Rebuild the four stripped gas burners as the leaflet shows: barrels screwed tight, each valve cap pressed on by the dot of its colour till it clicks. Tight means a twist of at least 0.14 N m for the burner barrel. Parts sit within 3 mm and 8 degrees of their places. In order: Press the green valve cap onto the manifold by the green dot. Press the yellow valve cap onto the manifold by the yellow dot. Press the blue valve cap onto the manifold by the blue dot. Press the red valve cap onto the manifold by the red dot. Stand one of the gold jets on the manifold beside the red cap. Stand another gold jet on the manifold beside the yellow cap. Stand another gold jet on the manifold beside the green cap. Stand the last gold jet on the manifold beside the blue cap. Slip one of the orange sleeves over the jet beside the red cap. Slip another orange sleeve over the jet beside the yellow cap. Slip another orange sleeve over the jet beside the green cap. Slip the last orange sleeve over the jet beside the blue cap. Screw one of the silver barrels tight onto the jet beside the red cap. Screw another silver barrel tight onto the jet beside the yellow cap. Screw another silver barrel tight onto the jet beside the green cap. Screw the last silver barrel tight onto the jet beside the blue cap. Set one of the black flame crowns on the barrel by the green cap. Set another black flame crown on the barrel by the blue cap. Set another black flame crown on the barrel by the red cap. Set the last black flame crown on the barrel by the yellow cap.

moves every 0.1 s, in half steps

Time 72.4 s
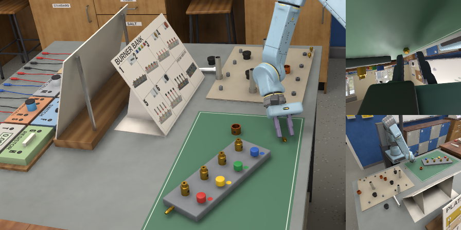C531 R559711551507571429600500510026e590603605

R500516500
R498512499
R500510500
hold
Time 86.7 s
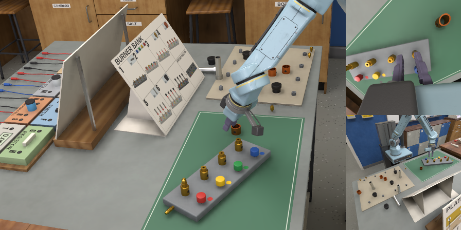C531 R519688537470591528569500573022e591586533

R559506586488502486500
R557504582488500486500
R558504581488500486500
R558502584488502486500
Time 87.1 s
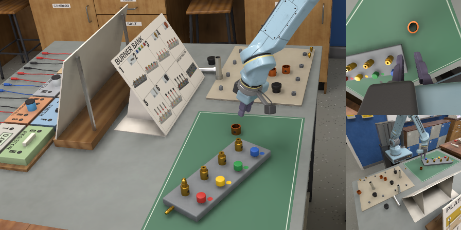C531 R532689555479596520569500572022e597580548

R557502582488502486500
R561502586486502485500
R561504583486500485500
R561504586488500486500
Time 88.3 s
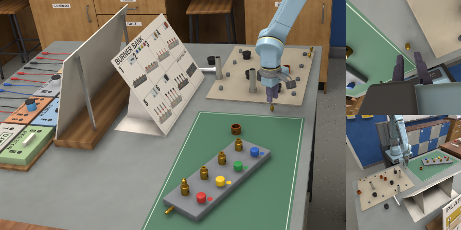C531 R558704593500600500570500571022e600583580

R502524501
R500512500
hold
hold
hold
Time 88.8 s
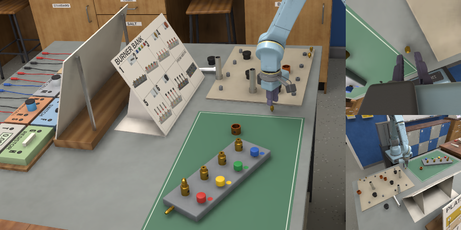C531 R558706593499600500570500571022e598585581

R500502500498498499500
R500502500498496499500
R500502503500494500500
R500504503500492500500
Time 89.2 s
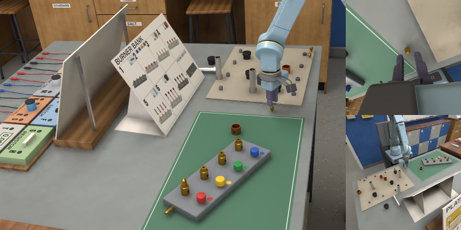C531 R558707594500600500567500574022e598585581

R500504503500490500500
R500504503500490500500
R502506501500490500500
R502510501500492500500
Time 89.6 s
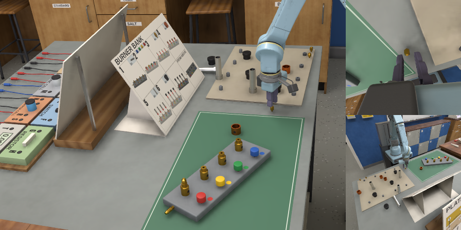C531 R558708594500600500562500579022e597586583

R500514500
R500516500
R500516500
R503514500
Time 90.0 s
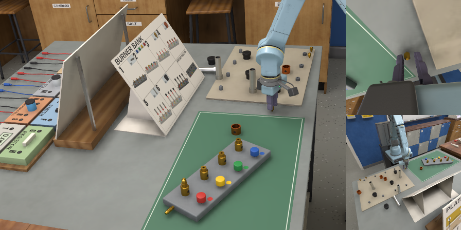C531 R559711594500600500561500579022e595588584

hold
R500502500
hold
R500500500500500500484
hold
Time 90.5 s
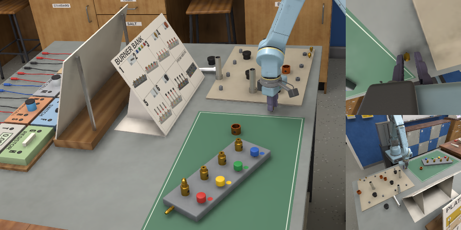C531 R559712594500600500561500579020e594588584

hold
hold
hold
hold
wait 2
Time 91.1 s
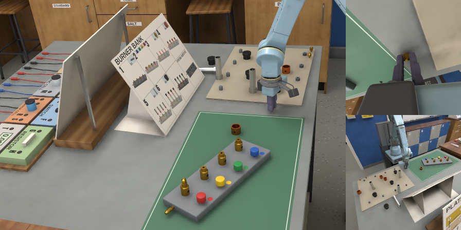C531 R559712594500600500561500579012e594588584

R500484500
R498468499
R500452500
R499442502e547472487
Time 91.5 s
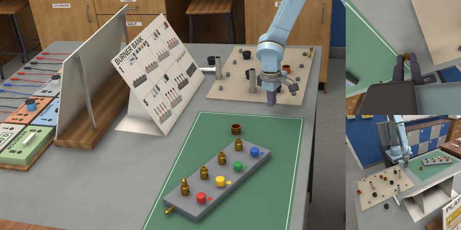C531 R559707594500600500561500579012e599585582

R495432497e548470481
R489430485e543470471
R472444460e520480465
R455464439500502500500e496492468
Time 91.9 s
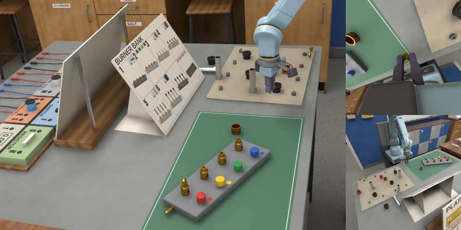C531 R556692590500600500561500579012e607579576

R443480425
R444494420500502500500
R442500419500502500500
R441500418500502500500
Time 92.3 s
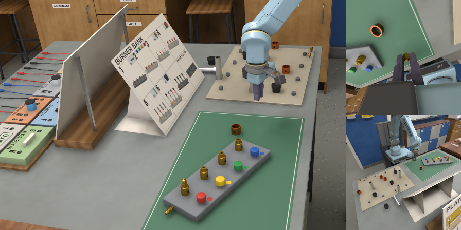C531 R545689575500600500563500578012e601580569

R443502418
R446502417500502500500
R446498417
R446496422499502502500
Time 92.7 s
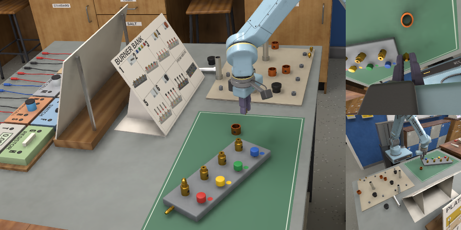C531 R532689557500600501564499577012e592584562

R443498425499502502500
R441502421500502500500
R442502416500502500500
R446500417
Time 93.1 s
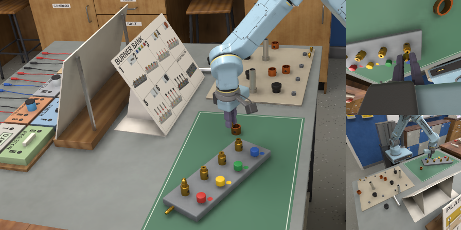C531 R518689537500600500565499576012e582590553

R445500416499502502500
R445502419e458540462
R446502422500502500500e458544462
R450502429500502500500
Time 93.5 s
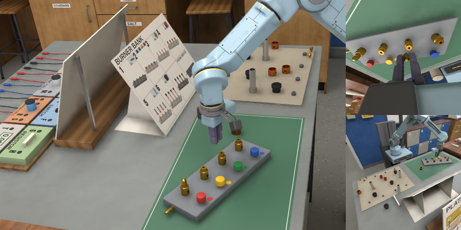C531 R506689519500600500566499575012e573599544

R457504437499502502500
R464508447499502502500
R474516461
R481526474
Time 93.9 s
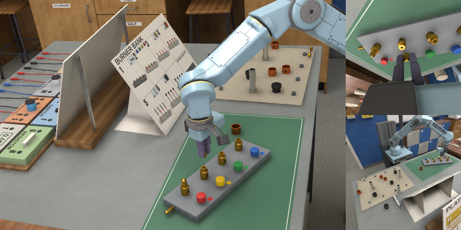C531 R498691507500600500567500574012e567607537

R491526489
R496518499
R499510502
hold
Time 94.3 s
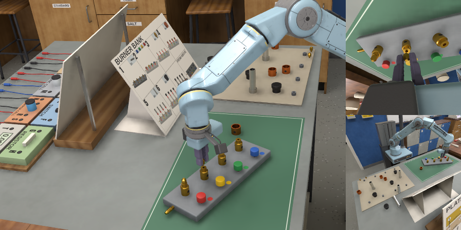C531 R497695506500600500567500574012e565610536

hold
hold
R502500501
R503502500
R503504500
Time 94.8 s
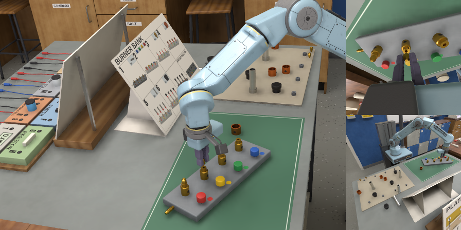C531 R497696506500600500567500574012e565609536

hold
R500502500
R500502500
R500502500
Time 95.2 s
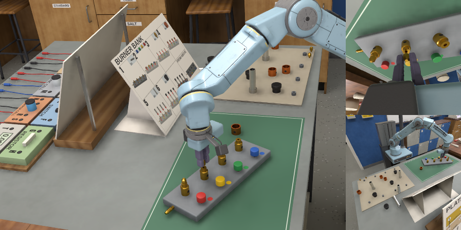C531 R498696506500600500567500574012e565610536

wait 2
R499502502
hold
R499504502
R500504500
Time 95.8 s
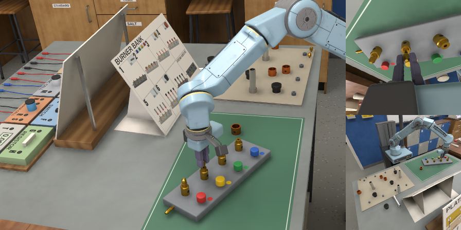C531 R497697506500600500567500574012e565610536

hold
R501502498
hold
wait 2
R500504500
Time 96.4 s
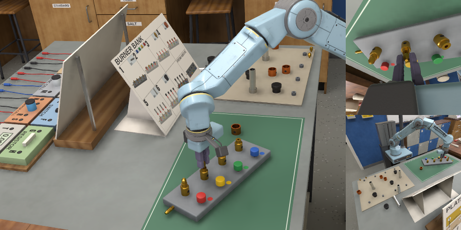C531 R497697506500600500567500574012e565610536

R500506500
R500506500
R500506500
R500508500
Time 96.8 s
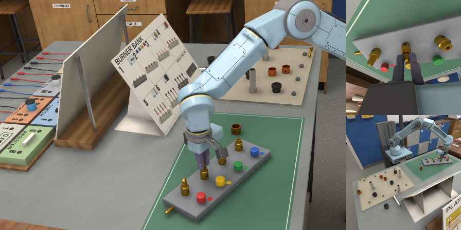C531 R497699506500600500567500574012e564611536

R500508500
R502506501
R502510501
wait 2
R502506501
R502502501
R503500500
R501496498
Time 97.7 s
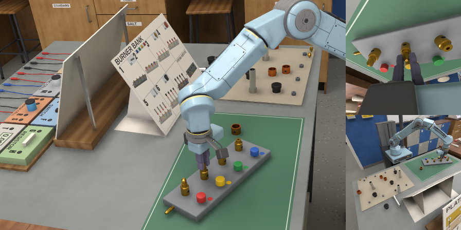C531 R498699506500600500567500574012e564611536

hold
hold
hold
R502502501
R502504501500500500514
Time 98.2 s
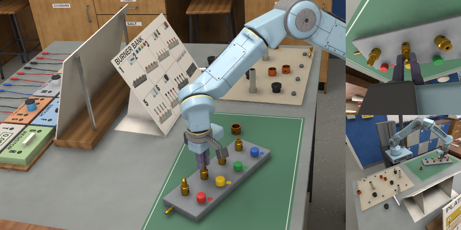C531 R498699506499600500567500574012e564610536

R503504500500502500512
hold
hold
R499500502
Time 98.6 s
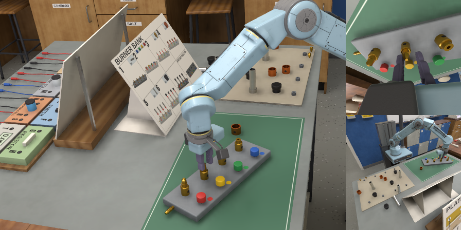C531 R498699506499600500568500574025e564610535

hold
hold
hold
R500484500
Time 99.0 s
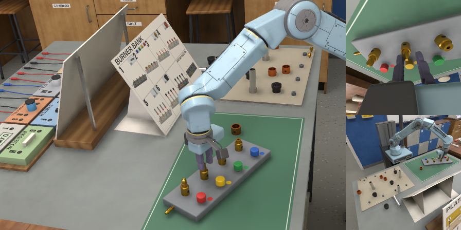C531 R498699506500600500568500574025e564610535

R500464500
R502446504
R506440512501498498500
R523450536
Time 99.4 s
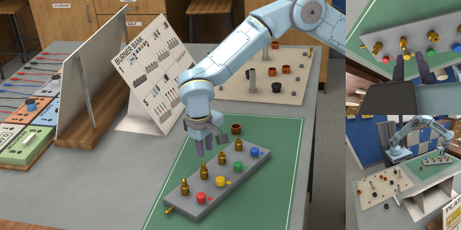C531 R499687508500600500567500574025e568606536

R540468561500496500500
R548484577
R549496582498496499500
R553500584500494500500e539460555
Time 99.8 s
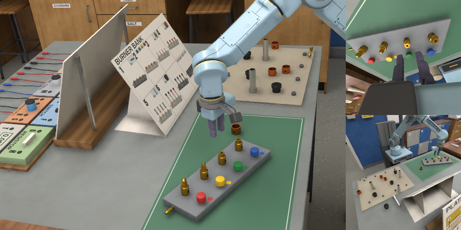C531 R509684525500600500565500576025e576595546

R556498587500494500500
R555498584501496498500
R554500586501496498500
R554500586500496500500
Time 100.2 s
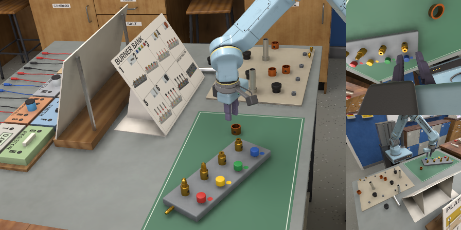C531 R520684542500600500562500578025e586587556

R556500587500496500500
R554500586501494498500
R554500583
R554498583500496500500
